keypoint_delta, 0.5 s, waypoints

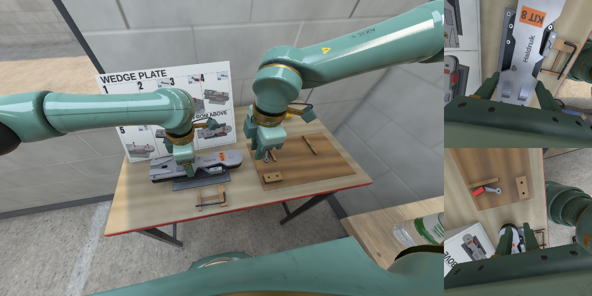R 98 334 249, 0 100 0, 19 0 -98, 23. L -102 401 256, 0 100 -1, 19 0 -98, 74. Base. Head -10 52. Camera 480, 0 79 62, 100 0 0

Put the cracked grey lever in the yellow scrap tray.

R500500500 L495455499497499510501499490 B500500500 E500499
